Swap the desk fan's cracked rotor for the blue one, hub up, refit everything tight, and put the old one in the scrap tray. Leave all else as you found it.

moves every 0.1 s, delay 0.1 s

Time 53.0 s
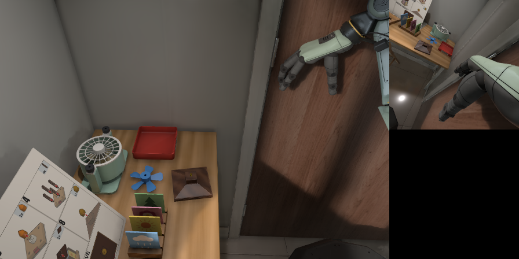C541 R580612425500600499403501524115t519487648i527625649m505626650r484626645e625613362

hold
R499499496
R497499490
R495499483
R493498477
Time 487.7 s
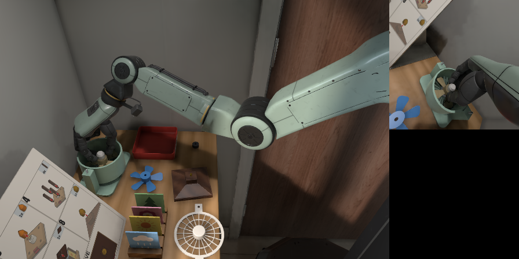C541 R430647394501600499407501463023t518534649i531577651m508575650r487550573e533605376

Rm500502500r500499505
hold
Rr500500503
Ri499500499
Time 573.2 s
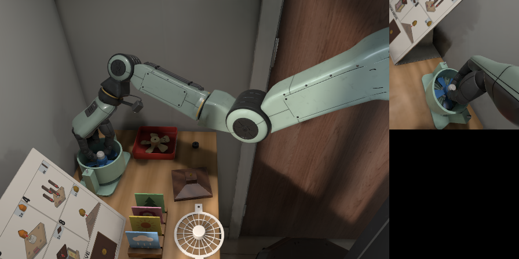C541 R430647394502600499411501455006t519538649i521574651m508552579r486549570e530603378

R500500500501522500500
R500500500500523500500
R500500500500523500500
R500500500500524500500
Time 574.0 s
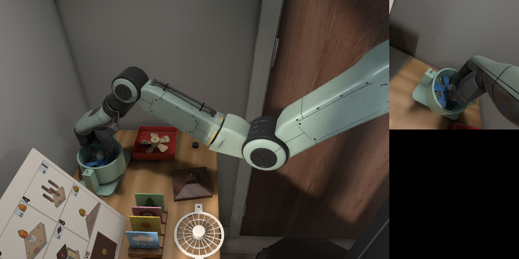C541 R430647394500600498403501526007t519537649i521573650m508553578r486551569e538613366

R499500500500525500500
R500499500500524500500
R500499499500524500500
R500500499501523499500
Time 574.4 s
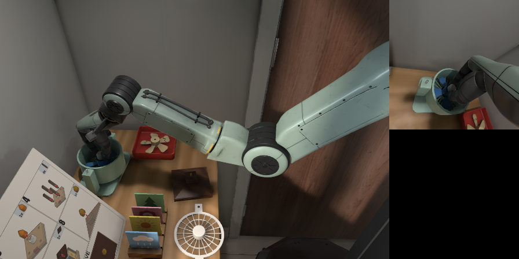C541 R429647394499600497420501560007t519537649i521573650m508553578r486551569e537613362

R500500500501522499500t503509498i501494498
R500499500500521500500
R500499500500521500500
R499499500500519499500
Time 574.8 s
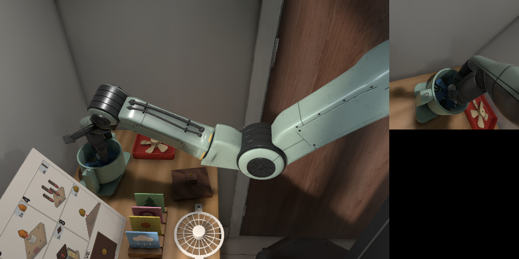C541 R429647393498600497445501584007t519537649i521573650m508553578r486551569e532610358

R499499499500518499500
R500499499500516500500
R500499500500514500500
R499499500500512500500
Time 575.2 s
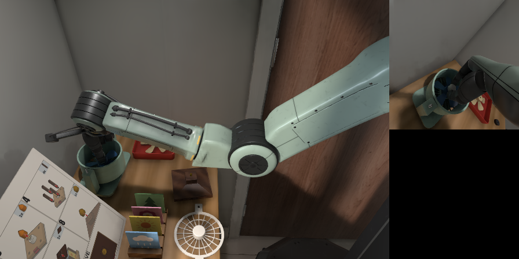C541 R429647393497600498471501596007t519537649i521573650m508553578r486551569e527605356

R499499500500510499500
R500499500500506499500
hold
hold
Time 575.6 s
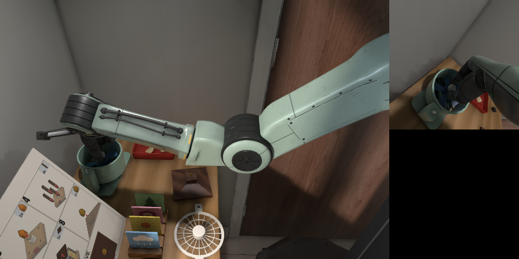C541 R429647393497600499485501599007t519537649i521573650m508553578r486551569e523602355

Rt502507499i500495499
Rt501502500i500498500
Rt500499500i500501500
hold
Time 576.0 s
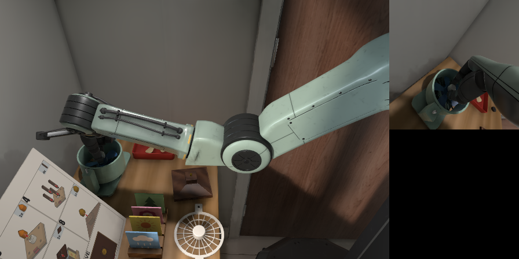C541 R429647393498600499485501599008t519536649i521574651m508553578r486551569e523602355

Rt500499500
Ri500501500
Rt500497500i499503500
Rt500495499i499506499m500500502r500499503
Rt500497499m500498505r500498506
Ri500503500m500497506r500499506
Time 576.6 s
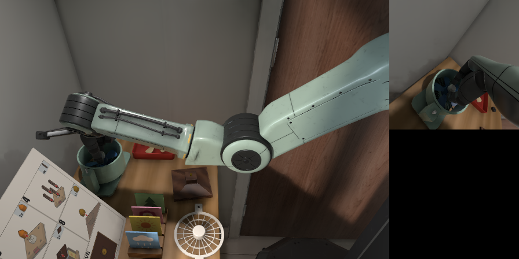C541 R429647393498600498485501599015t519532649i520579650m508553579r486551571e523602355

Rt501501500m500498505r500499506
Rm500500503r500499504
Rm500500503r500499503
Rm500500503
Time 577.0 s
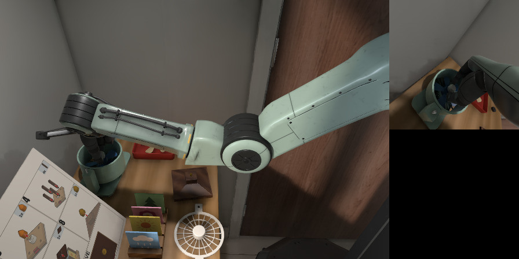C541 R429647393498600498485501599015t519532649i521581650m508551585r486549578e523602355

Rm500501502
R500500500500499500500m500501502
R500500500500493500500
R499499500500486500500m500501502
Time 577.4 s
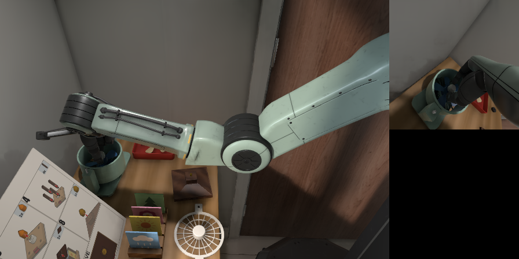C541 R429647393498600498483501599015t519532649i521581650m508551588r486549579e523602355

R500499500500480501500
R500499500500476501500
R500501500500472500500
R500501500500470500500
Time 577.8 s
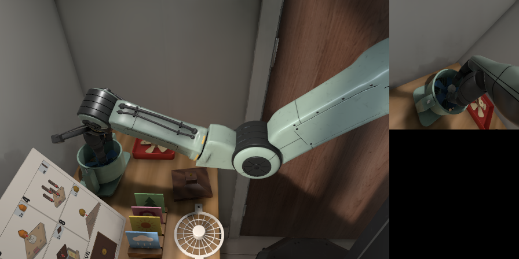C541 R429647393498600498452501588015t519532649i521581650m508552590r486549579e530608357

R500501500500468501500
R500500500500466501500
R500501500500466501500
R500501501499467501500
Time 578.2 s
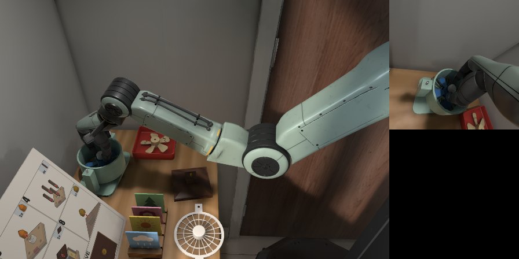C541 R429647393499600498416500554015t519532649i521581650m508552590r486549579e537613361

R500501501499468501500
R500500500499468501500
R501500500500467500500
R501500500500466500500
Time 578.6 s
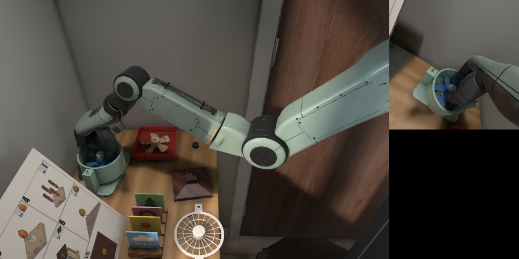C541 R430647394499600498400500507015t519532649i521581650m508552590r486549579e538613368

R500500500499466500500
R499500500499467500500
R499500500499469500500
R500500500499472500500
